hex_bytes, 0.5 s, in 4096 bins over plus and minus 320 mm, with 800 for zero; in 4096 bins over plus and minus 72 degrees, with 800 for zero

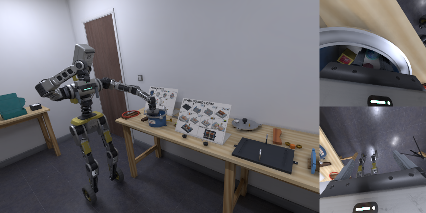R -475 262 1017, 0 100 0, -63 0 -77, 110. L -113 653 1470, 0 100 0, -98 0 18, 38. Base. Camera 699, -3 33 94, 100 9 0

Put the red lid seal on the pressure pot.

8008008008008008000008048027BD800800800840800800800
